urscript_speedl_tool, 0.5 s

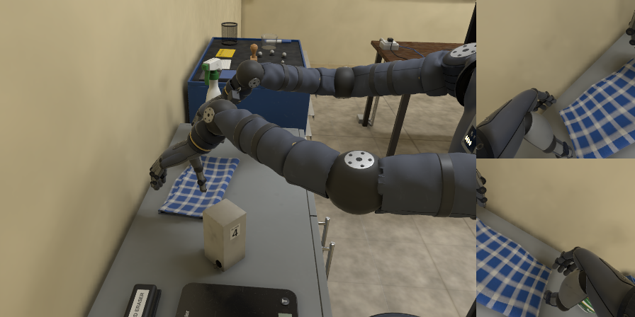R -72 516 944, -1 100 0, -97 -1 23, 45, tips 15 17 124, 21 77 125, 4 77 125, -13 77 122, -28 79 110. L -128 517 715, -1 100 0, 97 1 -26, 90, tips 15 6 124, 21 -99 125, 4 -99 125, -13 -99 122, -27 -97 106. Camera 607, 1 53 85, 100 -1 0

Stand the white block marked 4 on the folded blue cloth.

speedl(in_tool([-0.075, -0.170, -0.100, 0.01, 0.00, -0.03]), a=5) # right
rq_move(135) # right
set_thumb([0.000, 0.000, 0.000]) # right
set_index([0.000, 0.000, 0.000]) # right
set_middle([0.000, 0.000, 0.000]) # right
set_ring([0.000, 0.000, 0.000]) # right
set_little([0.000, 0.000, 0.000]) # right
speedl(in_tool([-0.092, 0.120, -0.133, 0.10, -0.02, 0.46]), a=5) # left
rq_move(16) # left
set_thumb([0.000, 0.000, 0.000]) # left
set_index([0.000, 0.000, 0.000]) # left
set_middle([0.000, 0.000, 0.000]) # left
set_ring([0.000, 0.000, 0.000]) # left
set_little([-0.002, -0.004, -0.002]) # left
